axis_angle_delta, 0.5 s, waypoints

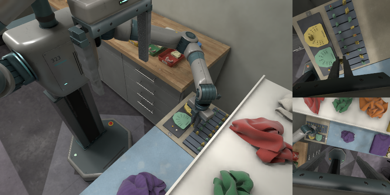R 520 -55 650, 0 0 -100, 0 -100 0, 128. L 624 301 80, 1 0 -100, 96 -28 1, 14. Base. Camera 750 -243 914, -41 48 -77, 76 65 0

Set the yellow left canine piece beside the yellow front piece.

right position: 0.0 0.1 0.0; rotation: 0.40 -0.79 -0.46 0.1
left position: -7.0 14.1 -0.1; rotation: 0.00 0.00 -1.00 24.8; gripper: 0.9
base: 0.0 0.0 0.0
